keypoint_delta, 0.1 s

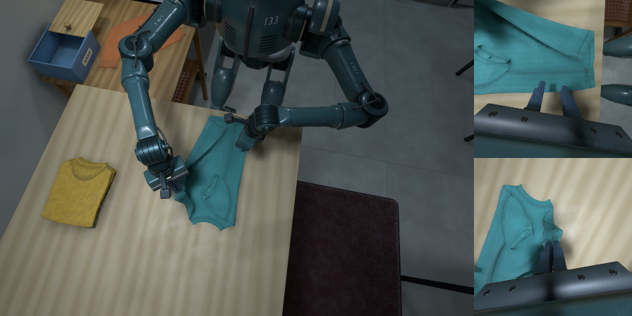R -160 778 172, 13 97 -23, -88 1 -48, 4. L 43 785 342, -28 96 10, 41 2 91, 31. Base. Camera 884, 4 94 33, 100 -4 0

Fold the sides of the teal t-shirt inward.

R500500500496499498504499502 L479503526510502503502502506 B500500500
